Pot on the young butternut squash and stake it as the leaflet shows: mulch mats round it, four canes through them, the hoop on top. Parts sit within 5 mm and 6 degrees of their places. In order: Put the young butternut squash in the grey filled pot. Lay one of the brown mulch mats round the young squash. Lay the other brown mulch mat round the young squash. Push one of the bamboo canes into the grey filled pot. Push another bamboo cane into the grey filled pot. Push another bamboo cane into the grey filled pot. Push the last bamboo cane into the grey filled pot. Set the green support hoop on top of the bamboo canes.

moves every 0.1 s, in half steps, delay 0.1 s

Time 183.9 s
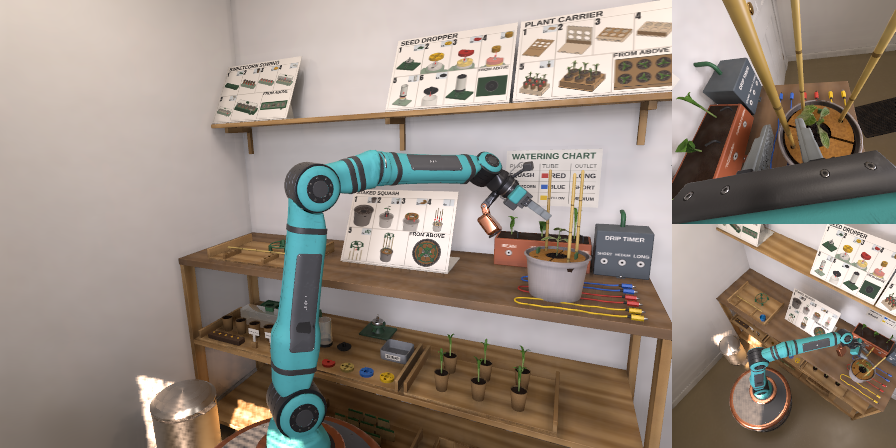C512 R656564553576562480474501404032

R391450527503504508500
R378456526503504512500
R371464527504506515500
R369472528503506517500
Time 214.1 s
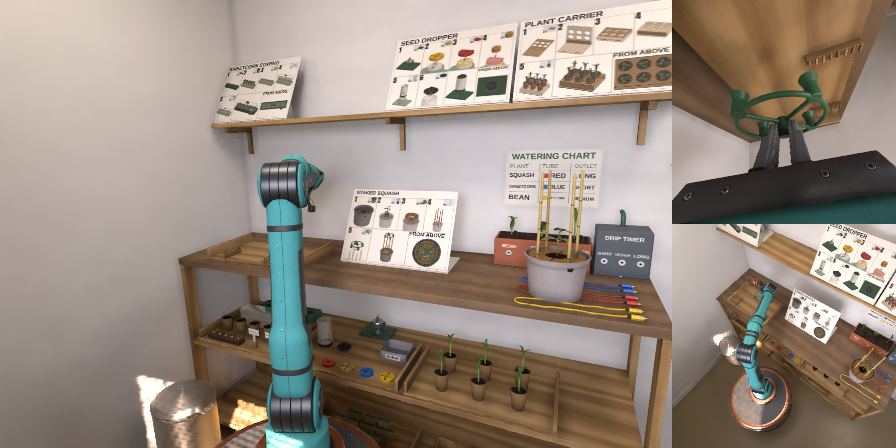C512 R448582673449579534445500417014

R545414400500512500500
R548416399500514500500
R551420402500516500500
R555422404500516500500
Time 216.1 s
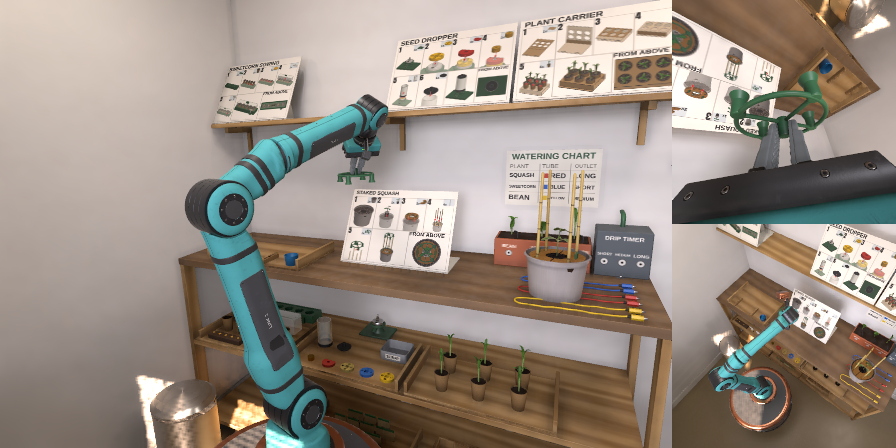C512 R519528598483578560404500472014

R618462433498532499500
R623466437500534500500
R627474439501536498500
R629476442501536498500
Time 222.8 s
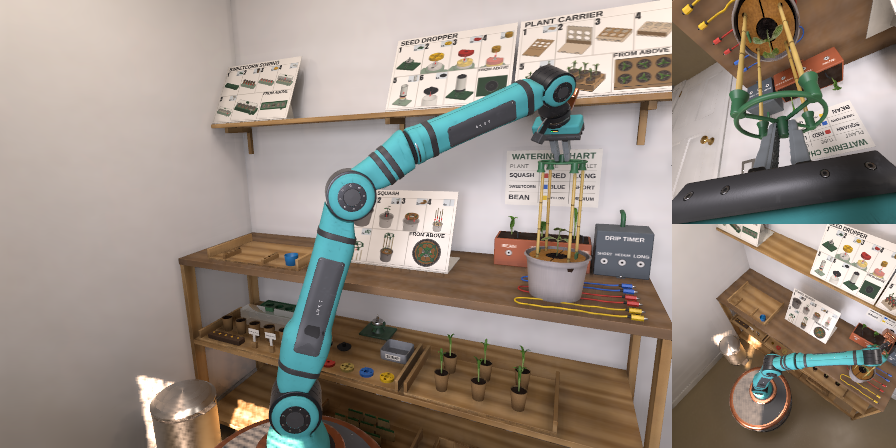C512 R657522539542579545427500568014

R496508498
R496508498
R497506497
R496504498
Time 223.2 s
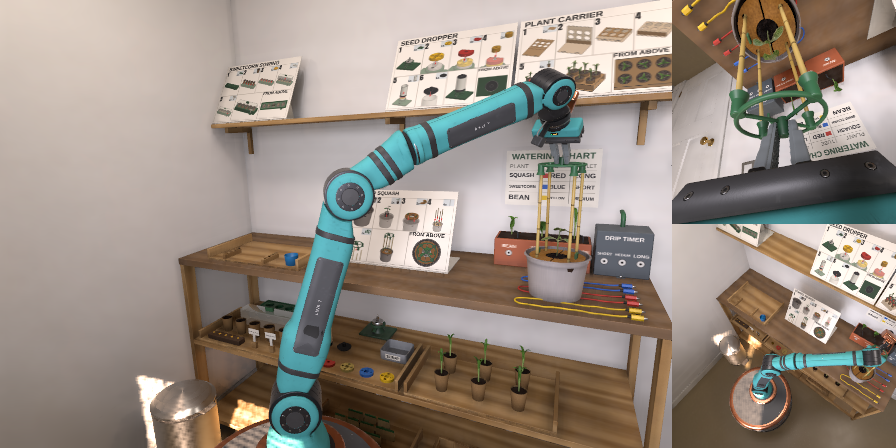C512 R657524539542579545427500568014

R496502498
hold
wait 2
R496498498
hold
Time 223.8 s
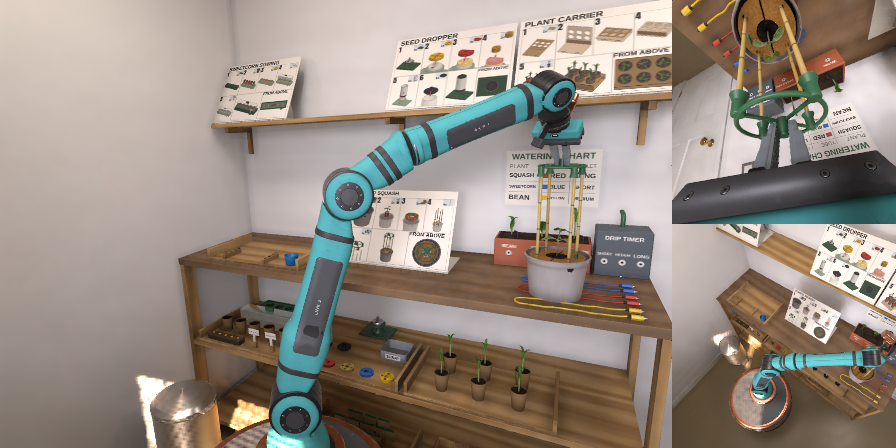C512 R657524539542579545427500568014

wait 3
R496498500
R496500500
R496504500
R496506498
R496506498
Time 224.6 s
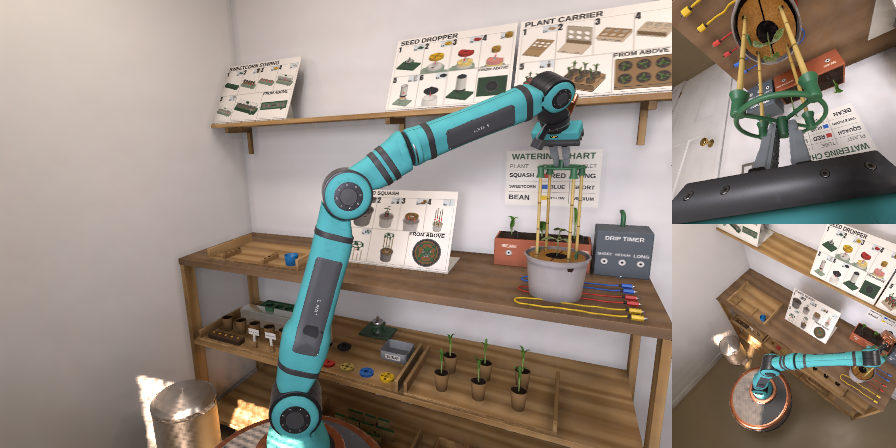C512 R657525539542579545427500568014

R495504498
R495504498
R496506498
hold
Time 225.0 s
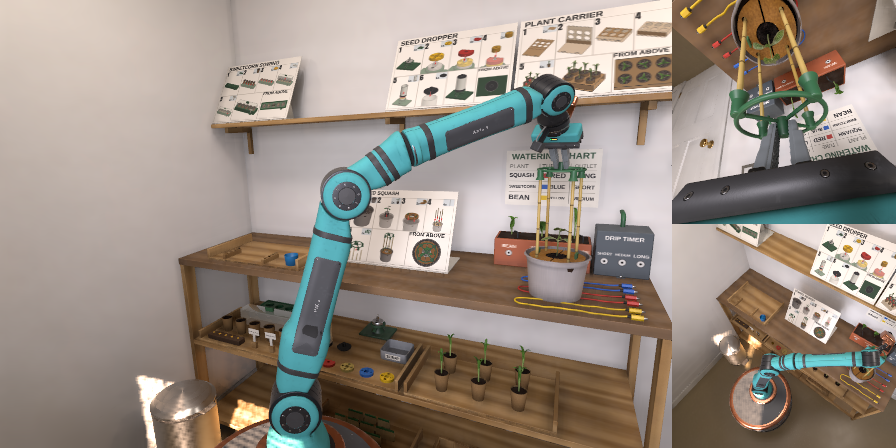C512 R657527538542579545427500568014

R498504499
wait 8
R498506499
R498508499
R498510499
hold
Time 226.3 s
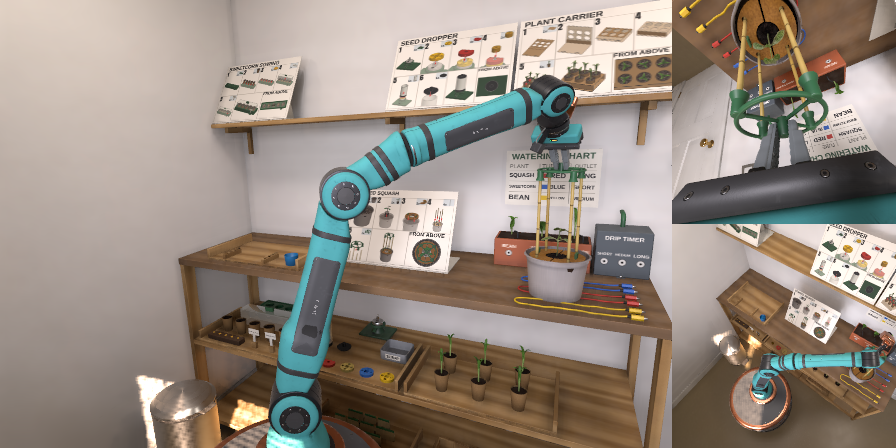C512 R657527538542579545427500568014

R500512500
hold
R502514501
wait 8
R501512503
R502510501
R502508501
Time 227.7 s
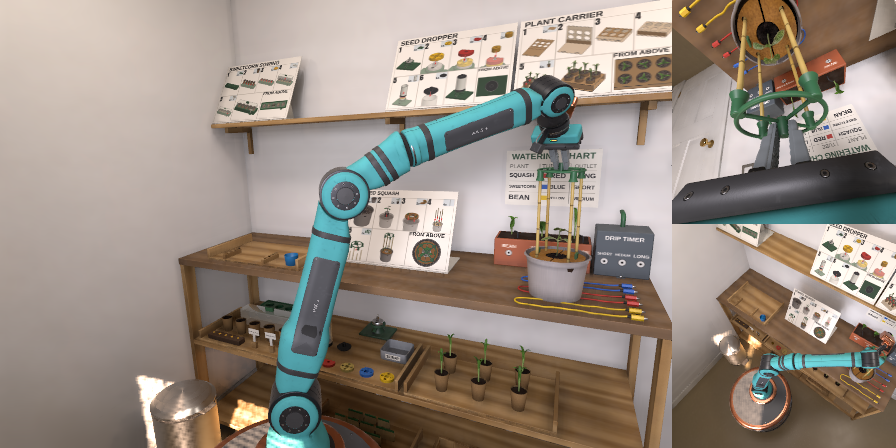C512 R657527538542578545427500568014

R500504500
R497502501
R496500500
R494496499
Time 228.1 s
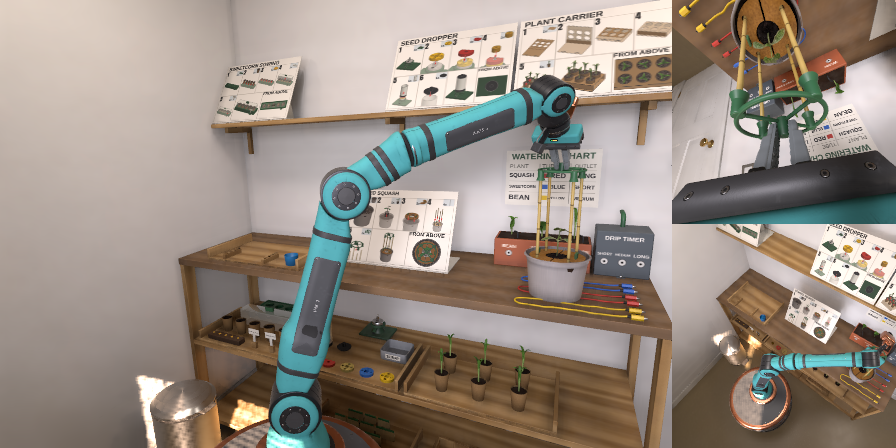C512 R657527539542578545427500568014

hold
R496494500
hold
hold
R496496498
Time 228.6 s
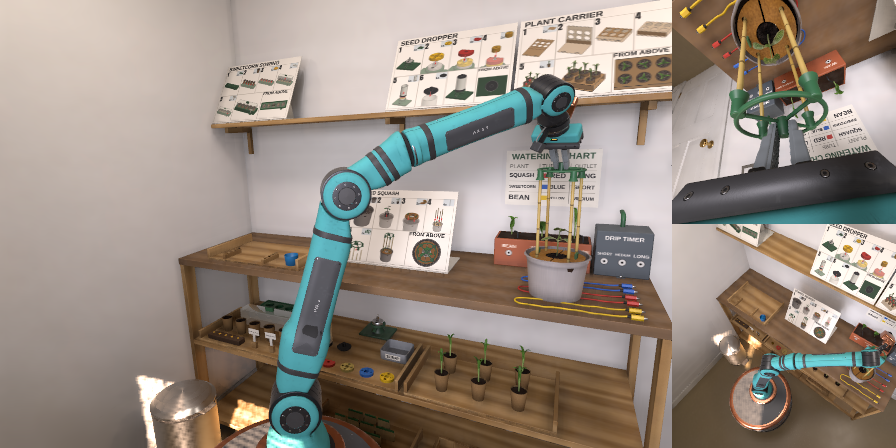C512 R657527539542579545427500568014

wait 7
R496496498
R496494498
R496492498
R498492499
R498492499
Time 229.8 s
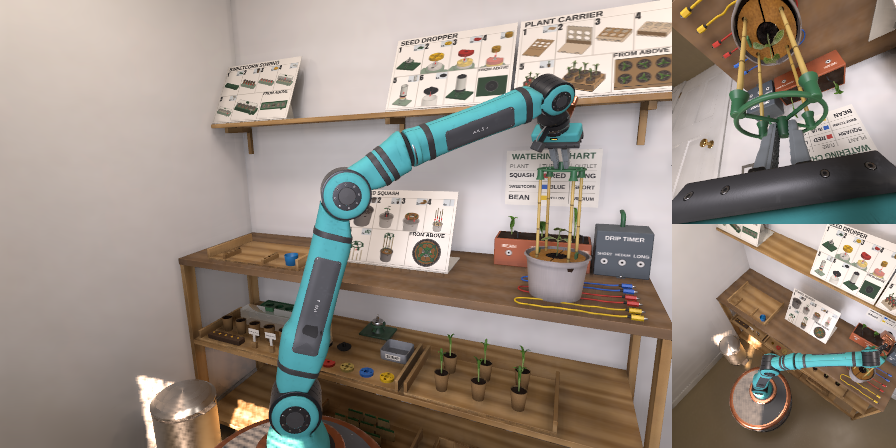C512 R657526539542579545427500568014

R498492499
hold
hold
hold
